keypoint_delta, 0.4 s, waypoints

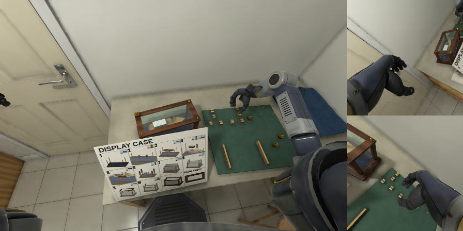R 311 603 443, -10 96 -26, -32 22 92, 39, tips 15 20 124, 24 74 125, 6 74 125, -10 40 66, -21 39 60. L -458 317 209, 8 98 19, -36 21 -91, 66, tips 15 -6 125, 21 -87 125, 4 -87 125, -12 -88 122, -27 -89 109. Base. Head -9 56. Camera 1577, 0 83 55, 100 0 0

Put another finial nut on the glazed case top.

R623556417521520544518500555t500500500i500500500m500500500r500500500l500500500 L500500500t500500500i500500500m500500500r500500500l500499500 B500500500
